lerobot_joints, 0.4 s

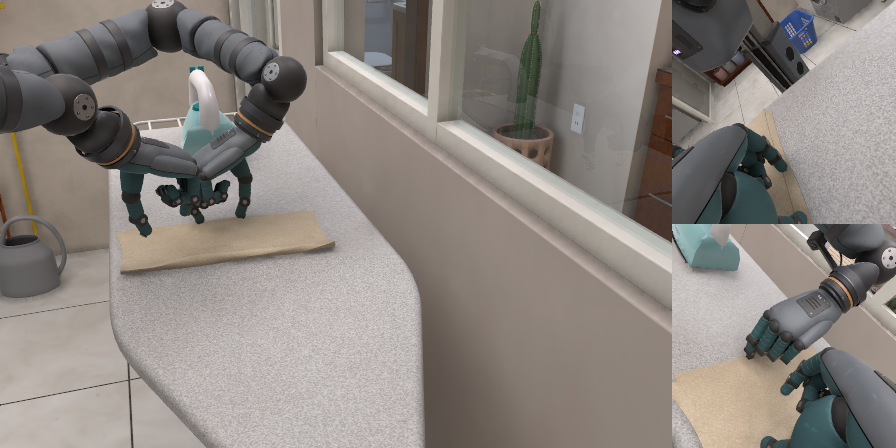R joints 117 5 -107 98 112 -30 15, 336 188 944, -9 12 -99, 25 96 10, 30, tips 15 16 124, 15 78 126, 6 44 74, -10 40 66, -21 39 59. L joints -51 114 41 92 136 -97 -121, 324 315 895, 0 1 -100, 73 68 0, 29, tips 15 -17 124, 15 -77 125, 7 -44 74, -10 -40 66, -22 -39 59. Torso joints 636. Camera 902 -404 1304, -42 80 -43, 89 46 -1
{"right_j1.pos": 116.5, "right_j2.pos": 4.5, "right_j3.pos": -107.0, "right_j4.pos": 98.4, "right_j5.pos": 111.9, "right_j6.pos": -29.9, "right_j7.pos": 14.6, "right_grip.pos": 31, "right_thumb_x.pos": 14.7, "right_thumb_y.pos": 16.2, "right_thumb_z.pos": 124.5, "right_index_x.pos": 15.3, "right_index_y.pos": 78.1, "right_index_z.pos": 125.9, "right_middle_x.pos": 6.4, "right_middle_y.pos": 43.9, "right_middle_z.pos": 74.3, "right_ring_x.pos": -9.7, "right_ring_y.pos": 40.5, "right_ring_z.pos": 65.7, "right_little_x.pos": -21.4, "right_little_y.pos": 38.9, "right_little_z.pos": 59.3, "left_j1.pos": -50.7, "left_j2.pos": 113.5, "left_j3.pos": 41.1, "left_j4.pos": 91.6, "left_j5.pos": 135.9, "left_j6.pos": -97.2, "left_j7.pos": -121.0, "left_grip.pos": 30, "left_thumb_x.pos": 14.9, "left_thumb_y.pos": -16.9, "left_thumb_z.pos": 123.9, "left_index_x.pos": 14.9, "left_index_y.pos": -77.2, "left_index_z.pos": 125.4, "left_middle_x.pos": 6.6, "left_middle_y.pos": -43.9, "left_middle_z.pos": 74.4, "left_ring_x.pos": -9.7, "left_ring_y.pos": -40.4, "left_ring_z.pos": 65.8, "left_little_x.pos": -21.6, "left_little_y.pos": -39.0, "left_little_z.pos": 59.5, "t1.pos": 635.7}

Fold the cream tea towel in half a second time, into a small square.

{"right_j1.pos": 122.9, "right_j2.pos": -2.7, "right_j3.pos": -113.8, "right_j4.pos": 92.9, "right_j5.pos": 105.6, "right_j6.pos": -28.6, "right_j7.pos": 38.5, "right_grip.pos": 31, "right_thumb_x.pos": 14.8, "right_thumb_y.pos": 16.4, "right_thumb_z.pos": 124.4, "right_index_x.pos": 15.3, "right_index_y.pos": 77.4, "right_index_z.pos": 125.9, "right_middle_x.pos": 6.3, "right_middle_y.pos": 43.1, "right_middle_z.pos": 74.7, "right_ring_x.pos": -9.7, "right_ring_y.pos": 40.5, "right_ring_z.pos": 65.7, "right_little_x.pos": -21.2, "right_little_y.pos": 38.9, "right_little_z.pos": 59.4, "left_j1.pos": -50.9, "left_j2.pos": 113.4, "left_j3.pos": 40.9, "left_j4.pos": 91.9, "left_j5.pos": 135.6, "left_j6.pos": -96.5, "left_j7.pos": -120.9, "left_grip.pos": 32, "left_thumb_x.pos": 14.8, "left_thumb_y.pos": -17.0, "left_thumb_z.pos": 123.7, "left_index_x.pos": 14.9, "left_index_y.pos": -80.5, "left_index_z.pos": 125.8, "left_middle_x.pos": 6.6, "left_middle_y.pos": -43.9, "left_middle_z.pos": 74.5, "left_ring_x.pos": -9.8, "left_ring_y.pos": -40.5, "left_ring_z.pos": 65.8, "left_little_x.pos": -21.1, "left_little_y.pos": -39.7, "left_little_z.pos": 59.1, "t1.pos": 636.3}
